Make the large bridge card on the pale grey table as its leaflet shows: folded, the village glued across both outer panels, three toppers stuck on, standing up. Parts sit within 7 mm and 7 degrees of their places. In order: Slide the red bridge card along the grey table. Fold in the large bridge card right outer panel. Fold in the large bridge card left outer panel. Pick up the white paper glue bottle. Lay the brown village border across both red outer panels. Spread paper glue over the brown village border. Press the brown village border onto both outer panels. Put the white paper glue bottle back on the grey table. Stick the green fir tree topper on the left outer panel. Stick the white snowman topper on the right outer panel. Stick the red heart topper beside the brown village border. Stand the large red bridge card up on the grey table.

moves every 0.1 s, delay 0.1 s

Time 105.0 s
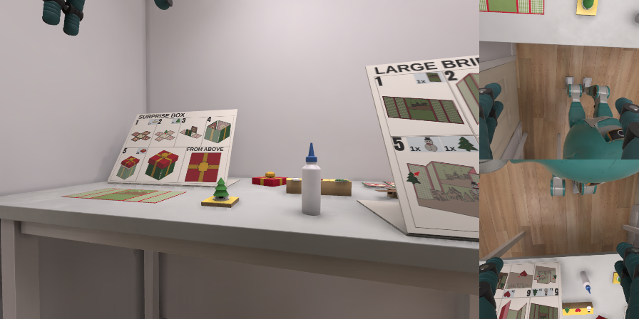C501 R537445268500600500403500526126t500425646i512574647m488574647e602424262 L460456310500600500597500475126t500575645i512426647m488426647e395434298 E515501

hold
E490500
E466501
E433501
E402502
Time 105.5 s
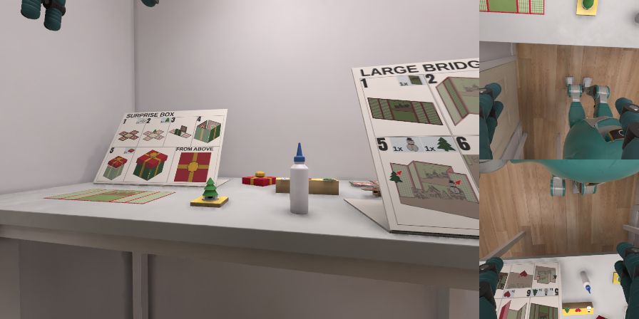C502 R535445270500600500402500521126t500425646i512574647m488574647e600424267 L456456308500600500598500479126t500575645i512426647m488426647e392434293 E508501

E381502
E375502
E385502
E411501
